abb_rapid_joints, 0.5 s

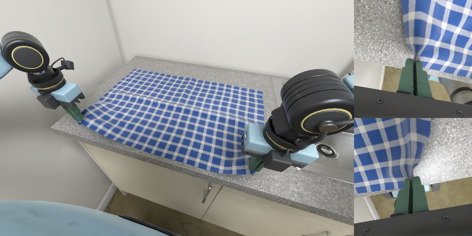R joints 118 31 -118 132 -83 65 -87, 312 -109 57, 5 0 -100, 1 -100 0, 3. L joints 80 92 -79 124 89 -88 33, 316 430 57, 5 0 -100, 2 -100 1, 2. Torso joints 272. Camera 98 24 395, 66 21 -72, 30 -95 0
T_ROB_R: MoveAbsJ [117.9,31.1,-118.1,131.6,-82.9,65.4,-87.0], vmax, fine, tool0;
T_ROB_R: g_MoveTo 2.8;
T_ROB_L: MoveAbsJ [79.7,92.4,-79.2,124.1,89.3,-87.6,32.9], vmax, fine, tool0;
T_ROB_L: g_MoveTo 2.4;
Set_torso [272.4];

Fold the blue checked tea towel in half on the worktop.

T_ROB_R: MoveAbsJ [128.6,34.4,-109.3,128.7,-72.3,74.1,-93.0], vmax, fine, tool0;
T_ROB_R: g_MoveTo 5.2;
T_ROB_L: MoveAbsJ [87.9,91.1,-67.6,122.0,96.1,-98.2,32.6], vmax, fine, tool0;
T_ROB_L: g_MoveTo 0.0;
